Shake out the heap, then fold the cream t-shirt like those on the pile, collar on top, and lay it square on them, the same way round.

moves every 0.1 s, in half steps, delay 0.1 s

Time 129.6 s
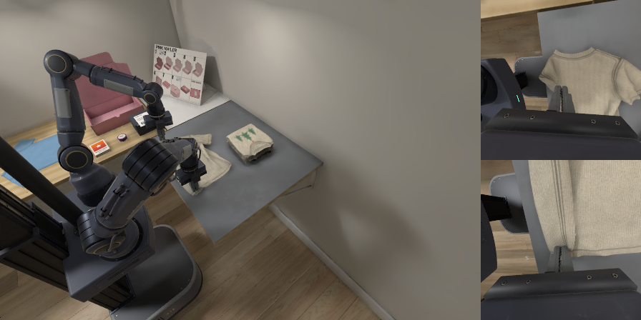C547 R432692389493600494579509560002e438587330 L392669447483598496587517546003e329578450

L535536525493522515500
L531538523493522515500
L528538523493520515500
L526542519493516515500
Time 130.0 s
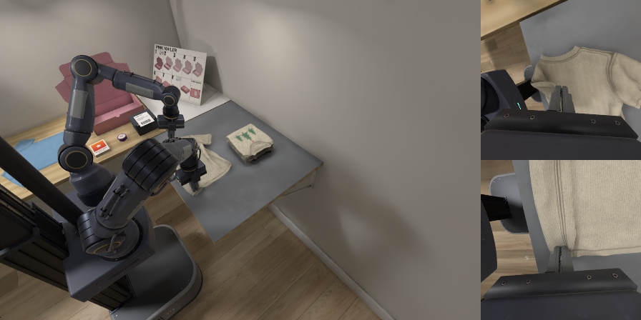C547 R432692390493600494579509560002e438587330 L399676453471596494590529531003e343587458

L524546516493516515500
L518544513491514514500
L512540510493512513500
L510534507495510510500
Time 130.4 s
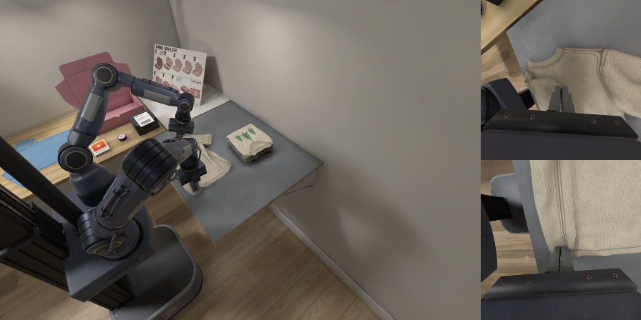C547 R432692390493600494579509560002e438587330 L404685457460591492589541519003e355598462

L506524503496506507500
L501510501
L500504500500502500500
L499500499
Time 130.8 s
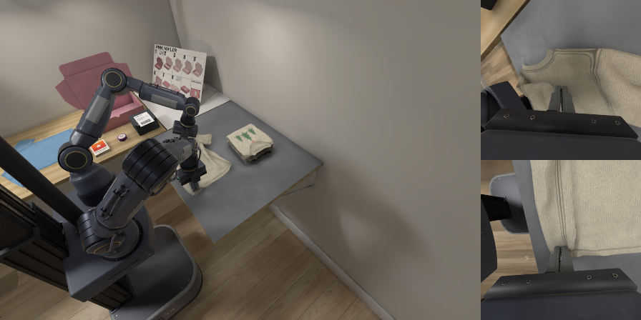C547 R432692389493600494579509560003e438587330 L405690457456589491588545514003e360603463

hold
hold
R499496499 L500496500500498500508
R499490499 L500494500500500500517
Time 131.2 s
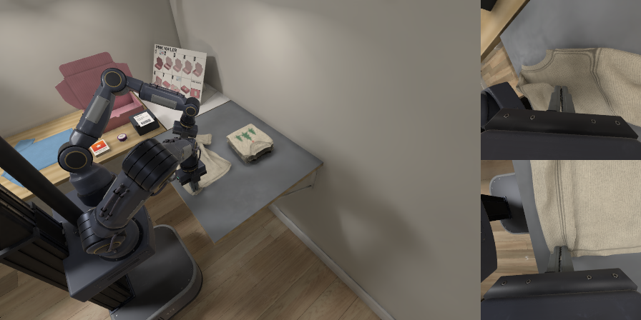C547 R432692389493600494579509560003e438587330 L405690457456589492588545514003e360603463

R499484499 L499494499500500500500
R499484499 L499492499
R499488499
hold
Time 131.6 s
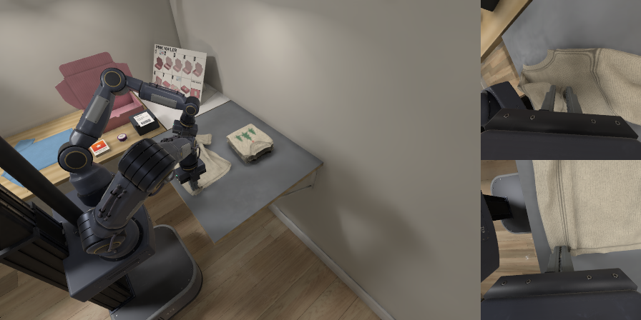C547 R432690389493600494579509560003e437586329 L405689457456589491588545514020e360603463

hold
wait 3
R500486503500500500506 L504482499500500500504
R504470504500500500512 L511466500500500500503
R510460510 L520456503500502497500
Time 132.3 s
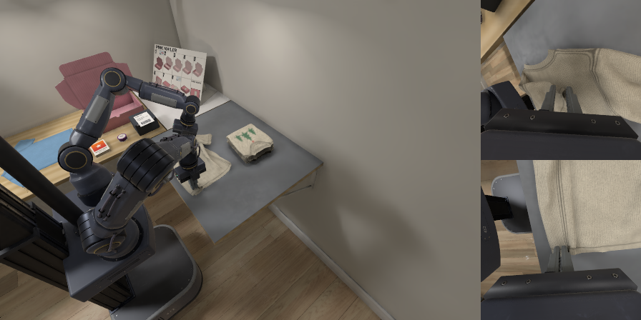C547 R432688390493600494579509560003e437586328 L406687457455589491588545514020e360603462

R518460519500500500519 L530458508500506494500
R533464532 L545462515500510489500
R548470542500500500506 L555470523500512483506
R559478551 L562478527501514480500
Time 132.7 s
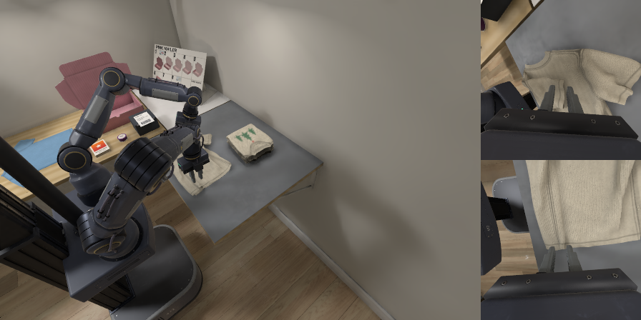C547 R438680395493600494579509561027e436585328 L414678460460592493591540510023e362601460

R568482557501500499505 L564484530502516479508
R572488558 L564490533502516479500
R566494556 L559496530501516480500
R562504554501500499500 L556502530501518480500
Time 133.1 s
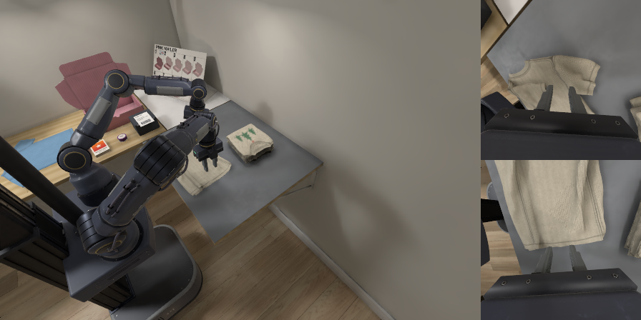C547 R452677407493600495579509561033e441591336 L427676467473596498596527500031e365604459

R559510551501500499503 L550508527501518480500
R555516547 L543512525502516482500
R550520541e523550544 L536514524502514484500e508526512
R535520531 L526512516500510489504e505522509
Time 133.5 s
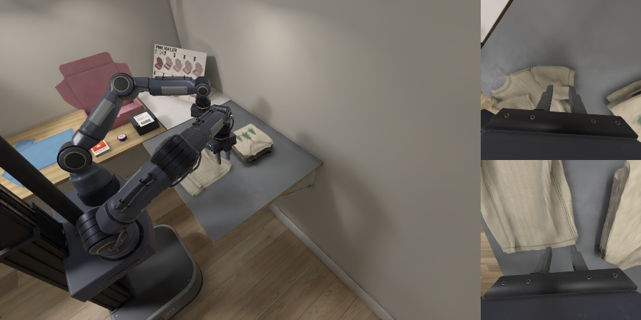C547 R464679417493600495579509561036e445599347 L437678472486599500598514488031e368608460

R525516520 L518510510500508492500
R512506510 L508504503500504494500
L501500501
L497498500500500500503
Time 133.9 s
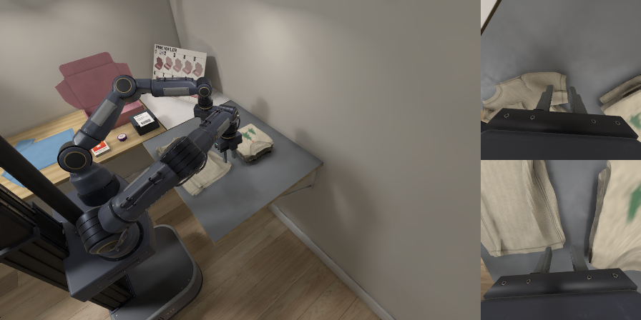C547 R469682421493600495579509561036e448605352 L441680475491600501598509483035e369610461

L497498500500500500497
L499500499
hold
hold
hold
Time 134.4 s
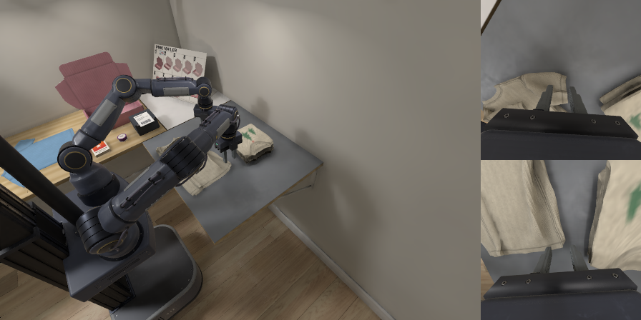C547 R469682421493600495579508561036e448605352 L441680475491600501598509483032e369611461

R497504500 L500504500
R497510500 L503512500
R499516501 L504520502
R499518501 L504526502
R499522501 L500532503
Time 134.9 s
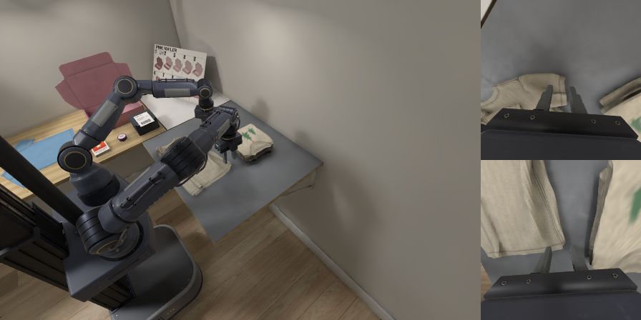C547 R469684422493600495579508561036e448606352 L442682475491600501598509483032e370612461

R499524501 L499532501
R497526500 L499532501
R497522500 L499528499
R499518499 L499522499
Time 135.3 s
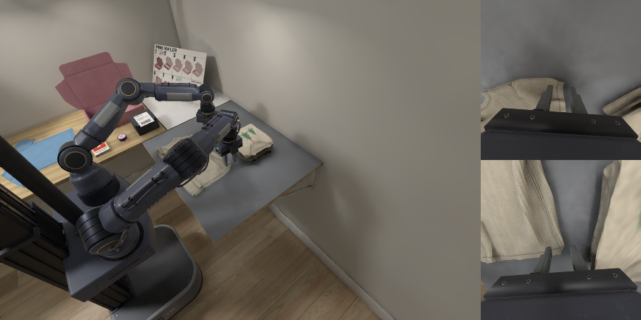C547 R469689422493600495579508561036e449608354 L442689476491600501598509483032e371615462

R499512499 L499514499
L499506499
hold
hold
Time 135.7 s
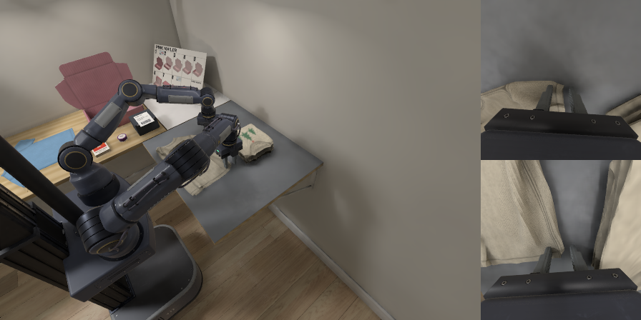C547 R469692422493600495579508561036e449609354 L442693476491600501598509483032e371616463

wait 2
R500500500 L499500499
R499502499 L499502499
R497504500 L497504500
R499504499 L497504500
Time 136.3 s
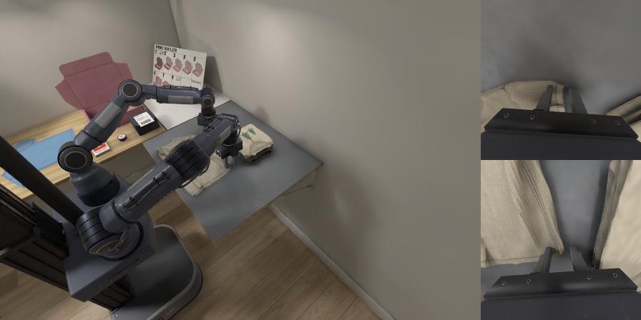C547 R469693422493600495579508561036e449610354 L442693475491600501598509483032e372617463

R499504499 L497504500
R499504499
hold
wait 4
R494504497501500501491 L494504500500500500491
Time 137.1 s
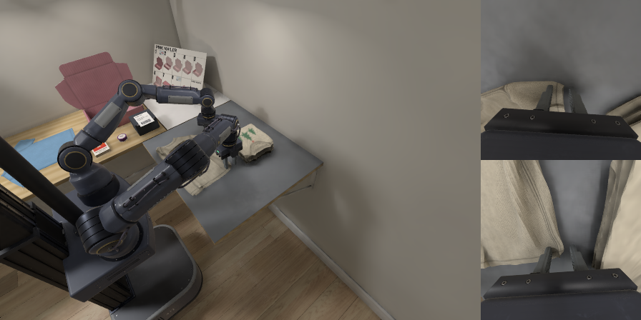C547 R469693422494600495579508561035e449610354 L442693475492600501598508483032e371617463

R493504496501500501482 L493506501500500500484
R493504496499500501500 L492506500
R492504494499500501483 L490506501500500503477
R493504496 L487504501
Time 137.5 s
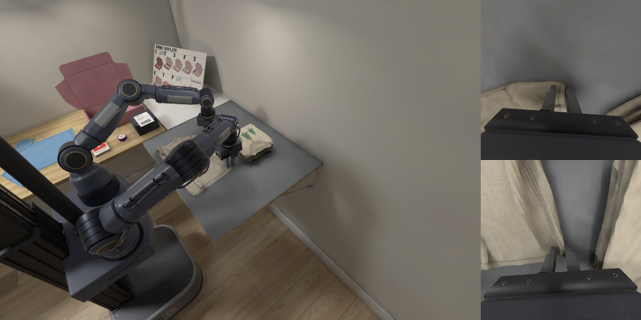C547 R468693422493600496579508561011e450609353 L442693476492600501598508483011e371616463

R493504496500500500495 L492504500501500501495
R493504496499500501495 L490504501
R494506494
hold
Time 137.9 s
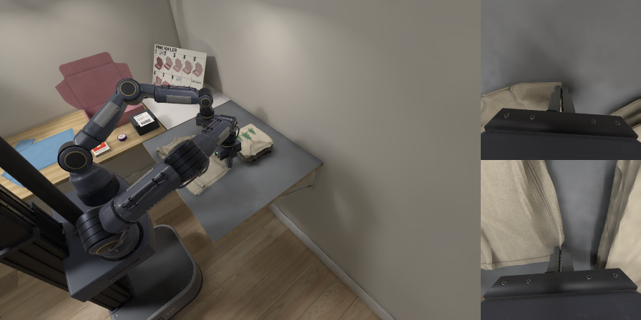C547 R467693421493600495579508560002e449609353 L440693476492600501598508483003e370616463

hold
L496504498499500501490
hold
hold
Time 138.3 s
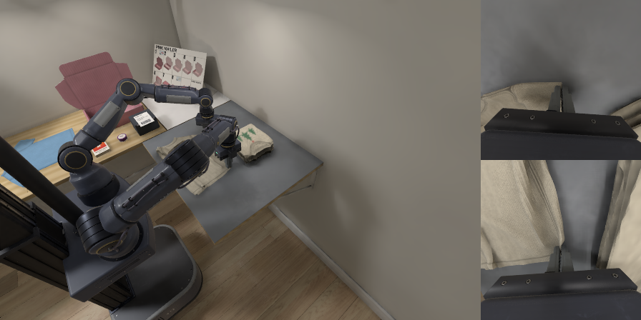C547 R467693421493600496579508560002e449609353 L440693476491600501598509483003e370615464

R497502497501500499500 L496500501501496499500
R496498496502500496500 L494494506500490497500
R497494494503500494500 L494486508500484494500
R496490493504500493500 L493476510500480492500
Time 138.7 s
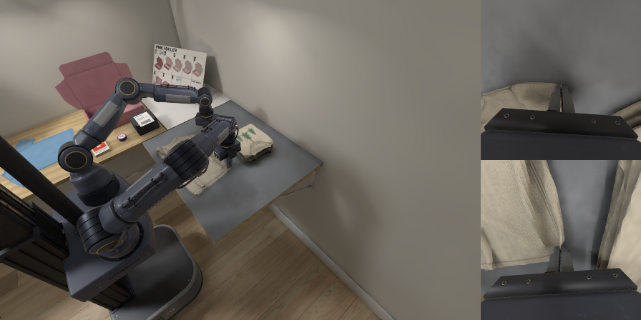C547 R467693421495600496579506561002e449608352 L440693477493600501599507488002e369615464

R496488493507500493500 L493468510499476490500
R496486493506500492500 L491464508499474490500
R496486493506500492500 L490458504503474492500
R493486493506500492500 L484454498506474492500
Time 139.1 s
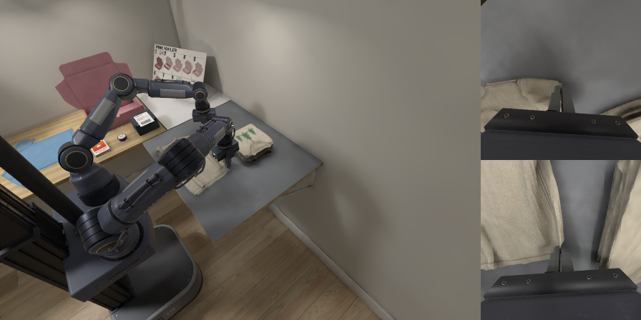C547 R467691419500600500579500561002e448604349 L438686479499600500600501505002e364610465

R490486493506500492500 L476450489507474493500
R489486491506500492500 L468450484506474494500
R489488491507500493500 L465452478506474494500
R489488488507500493500 L464458476506474494500
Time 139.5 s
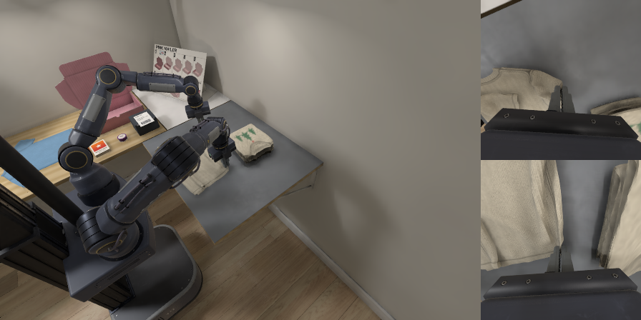C547 R465688418506600505579492561002e446599345 L433676477504600505597495524002e357600463

R488490490506500492500 L462468475507474496500
R488490490506500492500 L461476476507474493500
R488490490507500490500 L460480475509474492500
R486492488507500490500 L458482473509474492500
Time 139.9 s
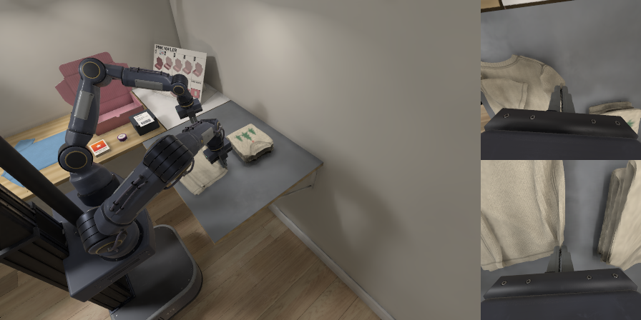C547 R463686416511599510579485560002e443595341 L426670472507599511590489541002e348590459

R485492487506500492500 L460484472509474492500
R485494487506500492500 L460490472509474492500
R485496487507500490500 L458494471509474492500
R485498487507500490500 L458500471507476490500
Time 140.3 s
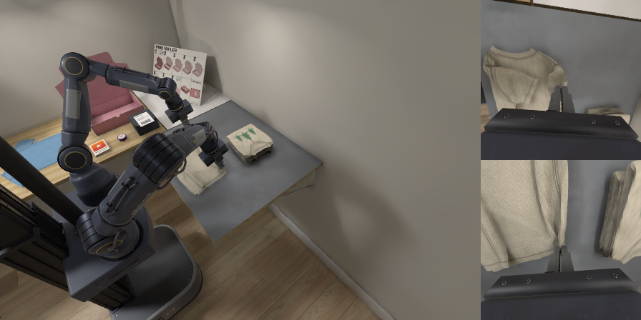C547 R460685414518597514577477559002e440590338 L418668466510598520580480556002e339582453

R486500488507500490500 L458508468507476490500
R486502488507500490500 L458516468507478490500
R488504487507500490500 L458524468507478490500
R486506485507500490500 L461528471507476487500
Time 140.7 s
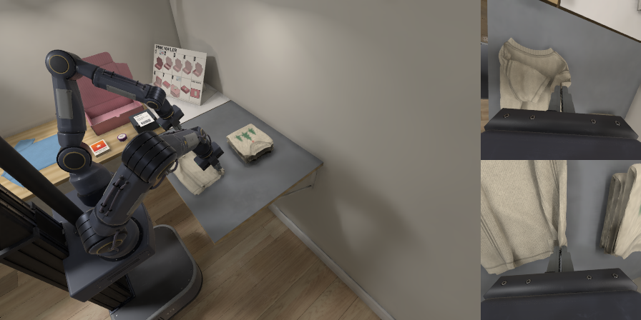C547 R457686411525595520575468558002e436586335 L409670460513595527568472567002e333577447

R486506488507500490500 L465530472507476487500e492494488
R486506491507500490500 L468532472506478489500
R489510491507500490500 L471536475503478489500
R490512490507500490500 L474540478503478489500
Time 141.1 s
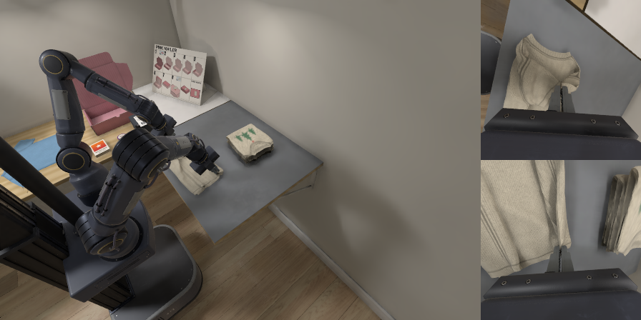C547 R455687409531592524573460556002e433584334 L402677454516593534554463576002e331575444

R490512490506500492500 L478542482503482489500
R490510493504500493500 L479540484505484490500
R492508494504500496500 L485532487502486493500
R493506496503500497500 L488524490502490496500
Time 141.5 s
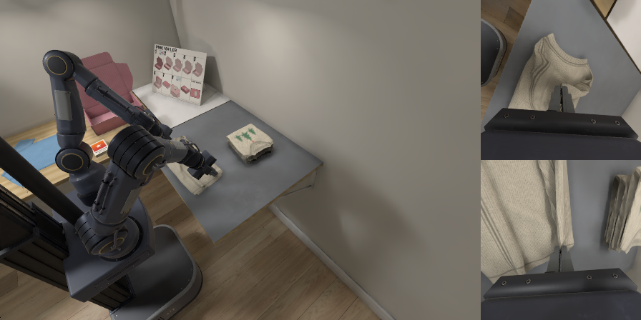C547 R453690408536589528571454554002e431582336 L398686451518591538541458581002e335575443

L493512496500496497500
R499500499501500499500
hold
L499498499
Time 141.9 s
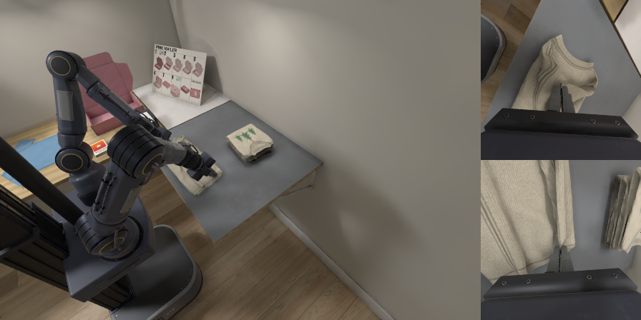C547 R453690407537588529570453553002e431582336 L397688450519590539538457582002e337576443

hold
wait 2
R494500497502500496500 L497500497504498499500
R493500496503500494500 L497500497506498497500
R492500494504500493500 L496500496507500496500
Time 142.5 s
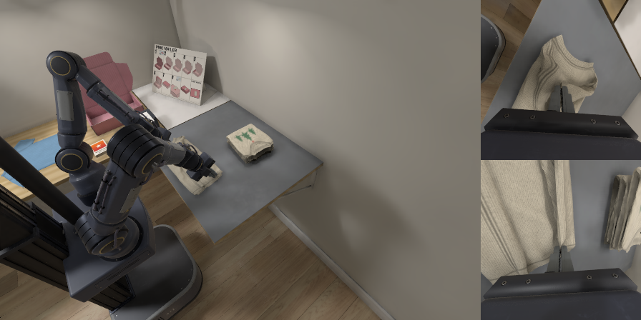C547 R452691407538587530569451553002e430582336 L397688450519590540537455582002e338576442

R492498491504500493500 L496498496507500496500
R492498491504500493500 L496500496507500496500
R492498494506500494500 L496500496506500497500
R494500497504500496500
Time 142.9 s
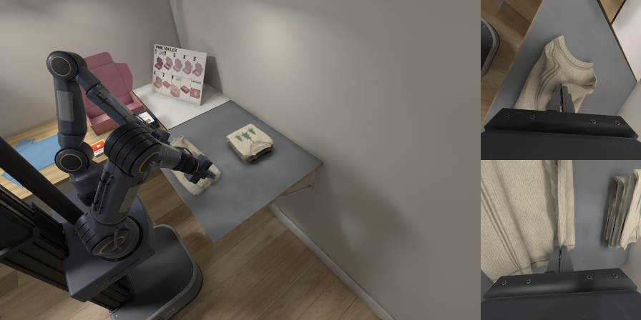C547 R451691405542585533567447551002e429581336 L396688449521587545536451579002e339575441

L499498499501500499500
R499498499
hold
R499498499500500500508 L499498499500500500515
R499496499 L499498499500500500508
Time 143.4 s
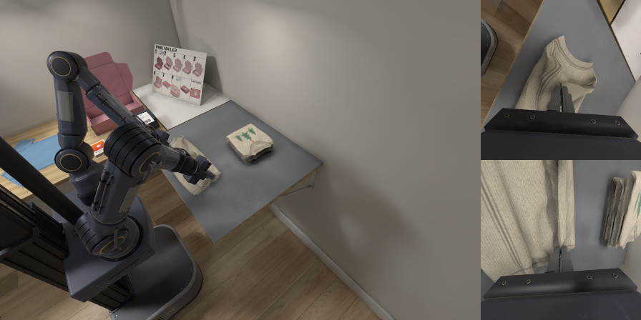C547 R450691405543584534566445551002e429581336 L396688449522586545536450579002e340575441

R499494499500500500516 L499496499500500500516
R500492500 L499494499
R500492500 L497492500
L499494501
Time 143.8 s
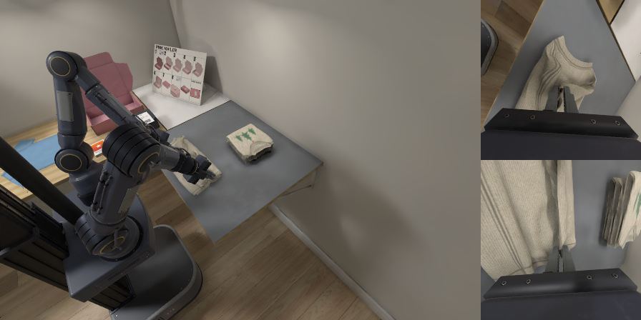C547 R451690405543584534567445551014e429580335 L396688449521587545536450579010e339575441

hold
hold
hold
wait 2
R492486494 L495488491
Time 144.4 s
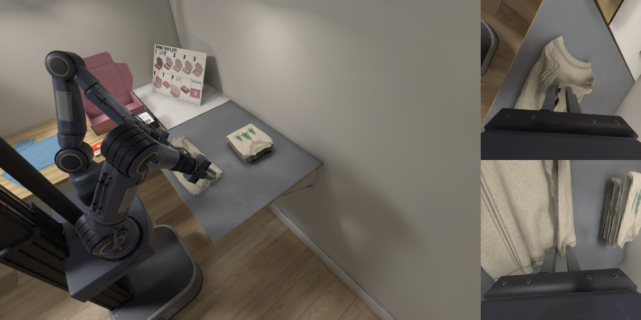C547 R451689405543584534566445551018e428580335 L396687449521587545536450579018e338575441

R485474490500500500505 L492474483500500500505
R479462487500502503500 L489460480499504501500
R481460485500506506500 L492458486497508506506
R479458487500514511500 L492460494491516511500
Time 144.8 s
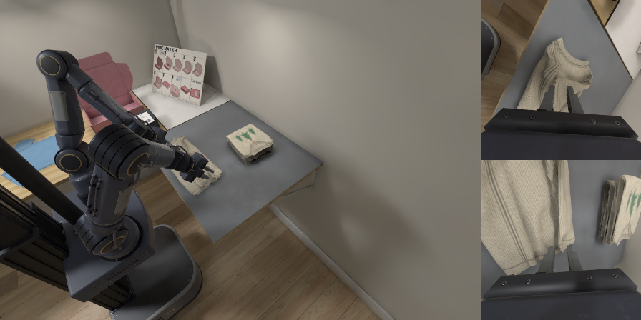C547 R448684403542584533568446550023e425578332 L395681446522587544538451578024e334573439

R476462487498520516504 L492464500487522515503
R476466489498522518500 L490470504485526517500
R478466491499522520503 L490472507484528518504
R479468492499522520500 L487474510484528518500
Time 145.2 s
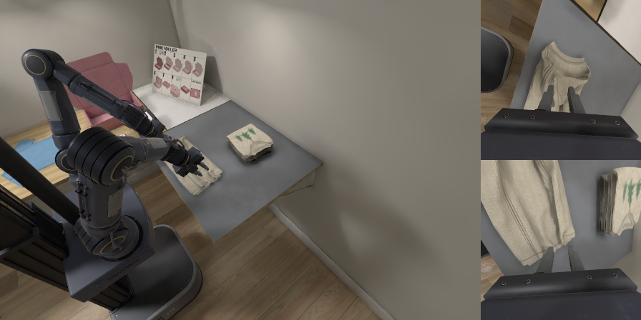C547 R443676401537589527579455540030e420574325 L393675446518593533554462575031e323571438

R478466494499524520503 L486474511484528518500
R476468495499524520500 L487474510487530515500
R477466497498526518500 L491474511488532514504
R477464499500528517500 L494472514490534510500
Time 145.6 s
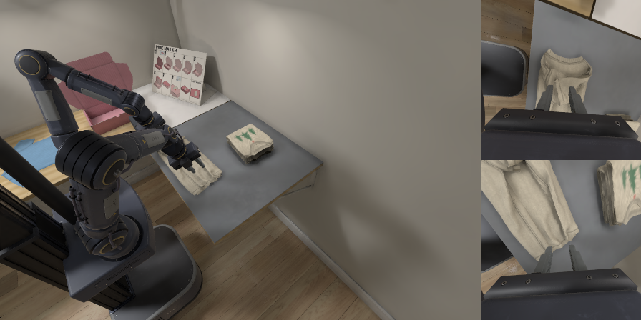C547 R439670400528594521591467526033e417573321 L391669449513597520573477565035e317571438

R476462501498528516504 L495470515490534507500
R476462504497528514500 L498472518490534504500
R474462505497528514500 L502474520490534504504
R472462508497528514500 L505474523491536505500
